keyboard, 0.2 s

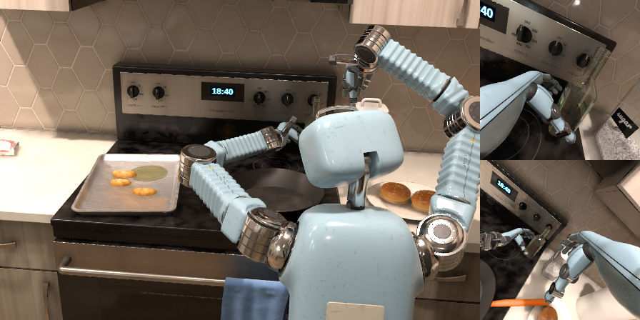R 322 417 1452, 0 100 0, 8 0 100, 108, tips 16 23 126, 25 155 127, 7 155 127, -11 156 122, -28 156 103. L 233 624 1670, 86 47 18, 18 4 -98, 108, tips 16 -23 126, 25 -155 127, 7 -155 127, -11 -155 122, -28 -155 104. Camera 707, 1 39 92, 100 -3 0

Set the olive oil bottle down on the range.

L> a29 r21 s6
